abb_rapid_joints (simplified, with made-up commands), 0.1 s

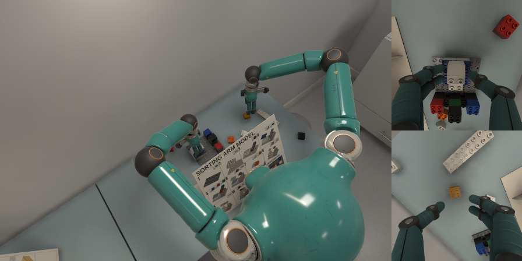R joints 109 72 -104 101 -78 67 76, 492 -274 900, 0 0 -100, -87 50 0, 45, tips 0 -32 146, 12 31 147, -12 31 146. L joints 119 40 -115 92 -69 56 60, 492 72 866, 0 0 -100, 100 -8 0, 45, tips 0 32 146, 12 -31 147, -12 -31 147. Torso joints 454. Base. Camera 4 304 1932, 46 -24 -86, -59 -80 -9
T_ROB_R: MoveAbsJ [109.3,72.3,-104.1,100.8,-77.9,67.1,76.4], v10, fine, tool0;
T_ROB_R: g_MoveTo 45.2;
T_ROB_R: Set_thumb [0.0,-31.6,145.7];
T_ROB_R: Set_index [11.5,30.8,146.5];
T_ROB_R: Set_middle [-11.5,30.6,146.1];
T_ROB_L: MoveAbsJ [119.3,40.0,-114.8,91.7,-68.6,56.0,60.2], v10, fine, tool0;
T_ROB_L: g_MoveTo 45.5;
T_ROB_L: Set_thumb [0.0,31.7,145.5];
T_ROB_L: Set_index [11.5,-30.7,146.6];
T_ROB_L: Set_middle [-11.5,-31.1,146.6];
Set_torso [454.5];
Set_base [0.0,0.0,0.0];

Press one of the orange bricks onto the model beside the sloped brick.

T_ROB_R: MoveAbsJ [109.2,72.3,-104.1,100.8,-77.9,67.1,76.4], v10, fine, tool0;
T_ROB_R: Set_index [11.5,31.2,146.4];
T_ROB_R: Set_middle [-11.5,30.8,146.0];
T_ROB_L: MoveAbsJ [119.8,40.4,-114.5,91.9,-68.2,56.6,60.1], v20, fine, tool0;
T_ROB_L: g_MoveTo 45.2;
T_ROB_L: Set_thumb [0.0,31.7,145.7];
T_ROB_L: Set_index [11.5,-30.1,146.6];
T_ROB_L: Set_middle [-11.5,-31.1,147.0];
